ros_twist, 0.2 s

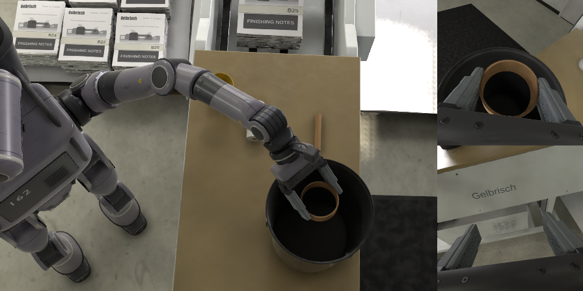R 297 -323 1161, 65 59 -47, 67 -74 0, 94. L 666 454 1396, 84 -3 -54, -3 -100 0, 78. Camera 838 98 2827, -27 18 -94, 65 75 -4

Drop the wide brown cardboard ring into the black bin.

right_twist: {linear: {x: 0.000, y: 0.000, z: 0.000}, angular: {x: 0.00, y: 0.00, z: 0.00}}
right_gripper: {position: 0.094}
left_twist: {linear: {x: 0.000, y: 0.000, z: 0.000}, angular: {x: 0.00, y: 0.00, z: 0.00}}
left_gripper: {position: 0.090}
